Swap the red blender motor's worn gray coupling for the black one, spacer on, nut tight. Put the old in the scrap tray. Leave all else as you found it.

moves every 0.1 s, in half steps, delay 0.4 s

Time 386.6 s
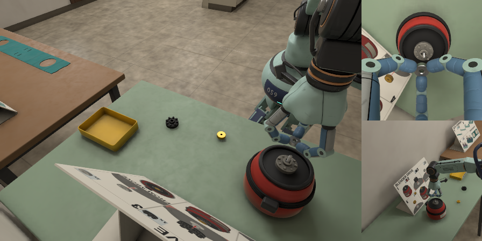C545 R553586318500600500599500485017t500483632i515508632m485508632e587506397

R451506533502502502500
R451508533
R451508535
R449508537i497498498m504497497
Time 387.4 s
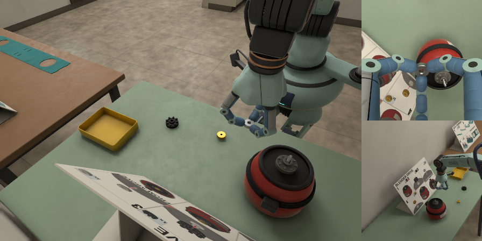C545 R533587332500600500599500484017t500483632i515508632m485508632e580505403

R461536532
R466544527
R470546523
R474548522500502502500
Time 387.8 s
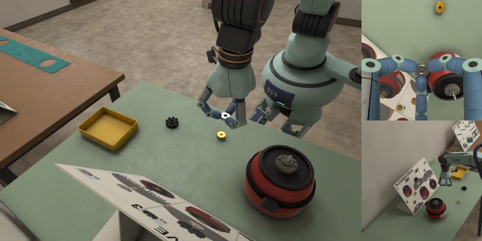C545 R522589340500600500599500483017t500483632i515508632m485507632e576506405

R478548520
R480548518
R483550514
R487550511
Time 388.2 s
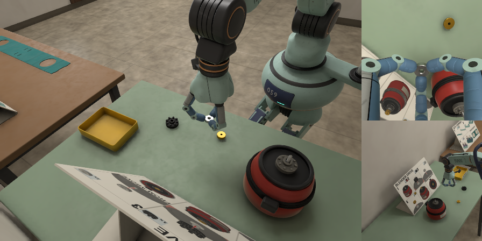C545 R514599346500600500599500483017t500483632i515508632m485507632e571508406

R492548505500502500500
R498546502
R498544500
R500540500
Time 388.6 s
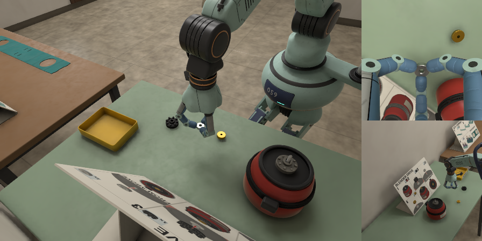C545 R509611350500600500598500482017t500483632i515508632m485507632e566513405

R500536500
R500534500
R500532502
R500528500498500500500
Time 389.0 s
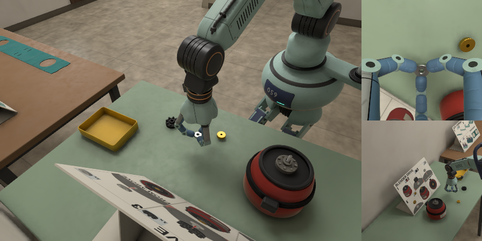C545 R509620351500600501598500481017t500483632i515508632m485507632e564516403

R500522500
R500516500
R500510500
R500506500
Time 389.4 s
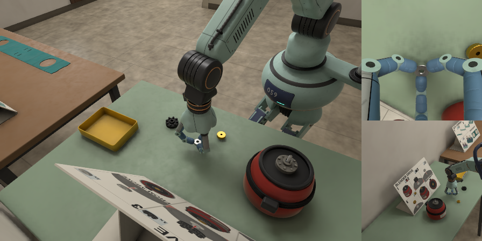C545 R509627351500600501598500481017t500483632i515508632m485507632e562519401

hold
hold
hold
R500502500
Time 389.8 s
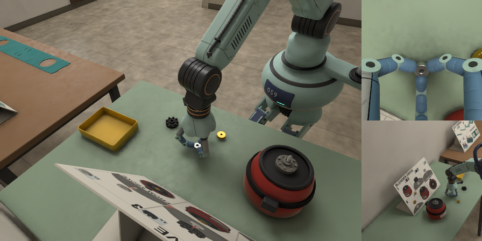C545 R509631351500600500598500481017t500483632i515508632m485507632e561520401

hold
R500504500
R500506500
R502506500
R502506498
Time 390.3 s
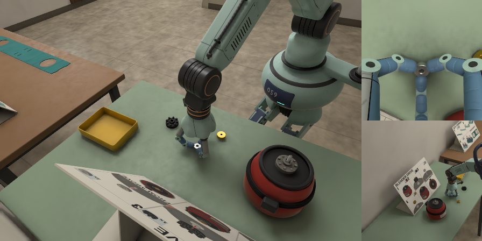C545 R509632351500600500598500481017t500483632i515508632m485507632e561521400

R500504498
R500504500
hold
Rt500502500m504499498
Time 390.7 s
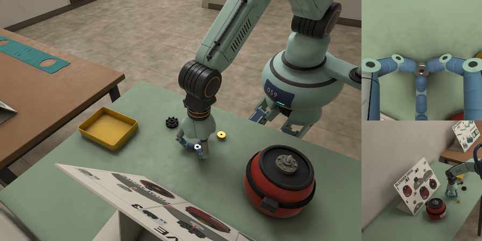C545 R509633351500600500598500481017t500483632i515508632m485507632e561521400

hold
hold
hold
R498502500
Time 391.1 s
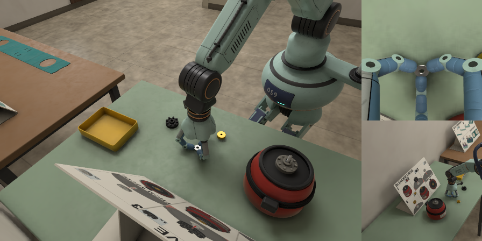C545 R509634351500600500598500481017t500483632i515508632m485507632e561521400

hold
R500502500
Ri496498497
hold
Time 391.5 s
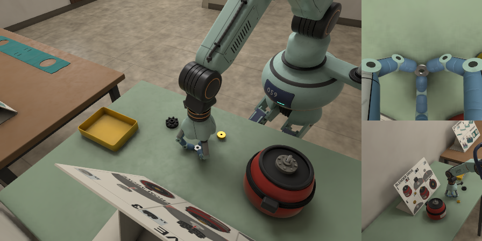C545 R509634351500600500598500481017t500483633i515508632m486508632e561521400

Rt500501499i497498498m503498499
Ri499499500m501499500
Rt500499500i501501501m499501500
Rt500497500i503502500m497502499
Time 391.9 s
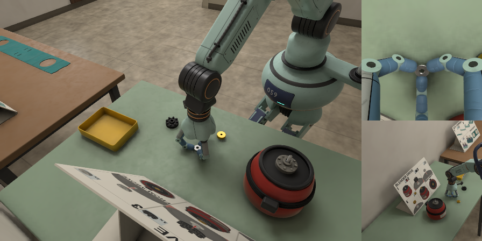C545 R509634351500600500598500481017t500483632i515508632m486508632e561522400

Rt500495500i504503500m496503500
hold
Rt500496500i503502500
Rt500497501m498501500
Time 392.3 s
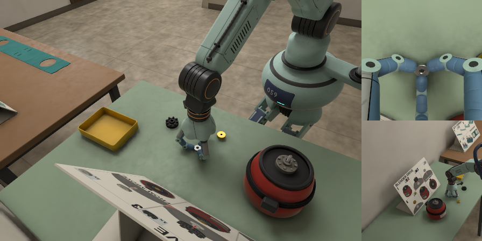C545 R509634351500600500598500481019t500483632i516508632m485508632e561522400

Ri502501500
Rt500499501i501500500
Rt500500501
Ri499499500
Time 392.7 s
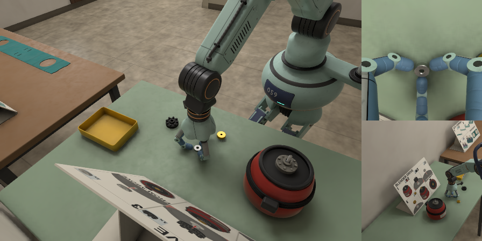C545 R509634351500600500598500481027t500478632i519510632m482511632e561522400

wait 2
R500498500
R500492500
R500482500
R500472500t500494500i505504501m495503501
R500462500t500491500i508505501m492504501
R500454498i507505501
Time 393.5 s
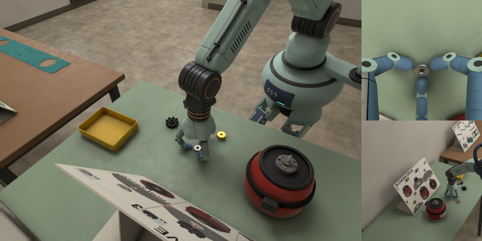C545 R509633351500600500598500481029t500477633i520510632m481511632e561521400

R500448498
R500442500m498501500
R504436500
R508432495
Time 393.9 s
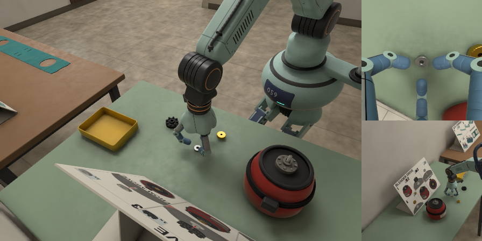C545 R509627351500600500598500481040t500471633i524514633m476514633e562519401

R515430487
R524428478
R532432471
R537434466
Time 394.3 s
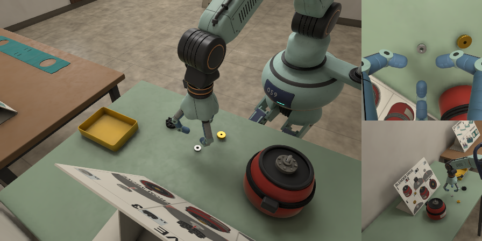C545 R510611350500600500598500481047t500468633i527515633m473515633e567512405

R541434464
R547440462
R558458459
R566476454
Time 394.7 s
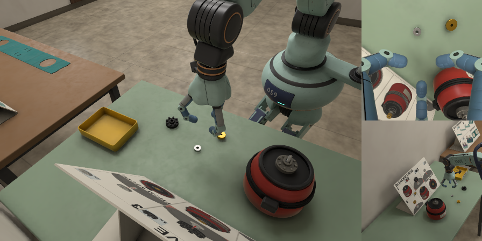C545 R515598345500600500598500481047t500468633i527515633m473515633e571508406

R570490451
R572496451
R568500456
R567500460
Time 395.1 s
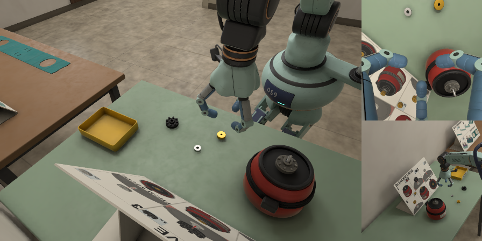C545 R526587336499600500598500481047t500468633i527515633m473515633e577505405

R563500460
R559502461
R551514465
R538528472
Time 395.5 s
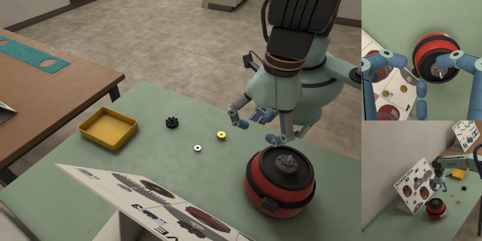C545 R543586325499600500598501481047t500468633i527515633m473515633e584505400

R523538484
R510542495
R502540500
R500532500
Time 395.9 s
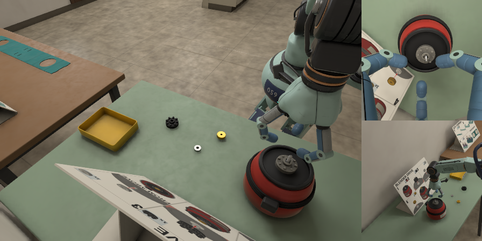C545 R554588318500600500598500481047t500468633i527515633m473515633e587506397

R500522500
R500514502
hold
hold
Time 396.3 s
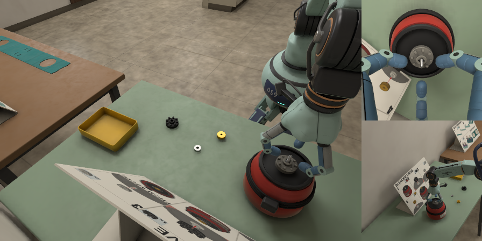C545 R556597316500600500598500481047t500468633i527515633m473515633e587508394

hold
R500502500
R500506500
R500510500
R500514500
R500514500
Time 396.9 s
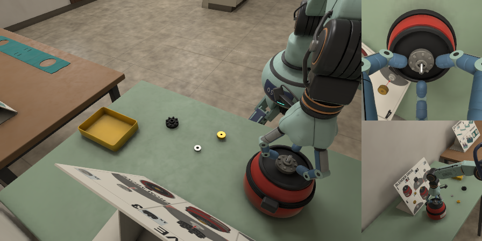C545 R556599317500600500598500481047t500468633i527515633m473515633e586509393

R500514500
R500514500
R500512500
R500510500
